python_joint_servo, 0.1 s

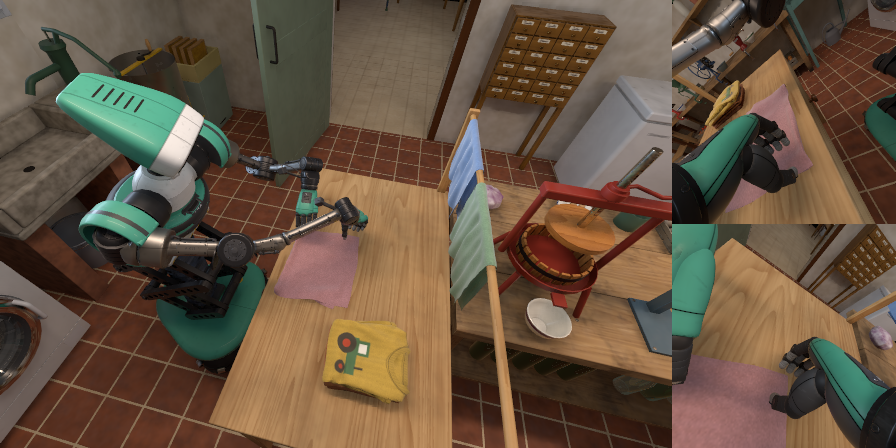R joints 92 -10 -55 36 72 -75 -38, 633 130 855, -3 -9 -100, 24 97 -9, 40, tips 15 19 124, 21 74 125, 4 75 125, -13 75 122, -27 77 109. L joints 42 34 -16 115 79 -96 -38, 463 123 852, 1 -8 -100, -11 99 -8, 34, tips 15 -22 124, 21 -71 125, 4 -72 125, -13 -72 122, -28 -74 110. Torso joints 155. Base. Camera 703 -578 1732, -11 64 -76, 97 22 5
right.servo_j([1.603, -0.182, -0.965, 0.622, 1.260, -1.306, -0.663])
right.gripper.move(0.040)
right.move_thumb(0.015, 0.019, 0.124)
right.move_index(0.021, 0.074, 0.125)
right.move_middle(0.004, 0.075, 0.125)
right.move_ring(-0.013, 0.075, 0.122)
right.move_little(-0.027, 0.077, 0.109)
left.servo_j([0.739, 0.586, -0.278, 1.999, 1.386, -1.678, -0.671])
left.gripper.move(0.034)
left.move_thumb(0.015, -0.022, 0.124)
left.move_index(0.021, -0.071, 0.125)
left.move_middle(0.004, -0.072, 0.125)
left.move_ring(-0.013, -0.072, 0.122)
left.move_little(-0.028, -0.074, 0.110)
torso.move(0.155)
base.move(0.000, 0.000, 0.000)

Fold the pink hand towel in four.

right.servo_j([1.679, -0.318, -0.947, 0.306, 1.327, -1.262, -0.881])
left.servo_j([0.739, 0.580, -0.294, 1.959, 1.406, -1.683, -0.758])
left.move_middle(0.004, -0.072, 0.126)
left.move_little(-0.027, -0.073, 0.110)
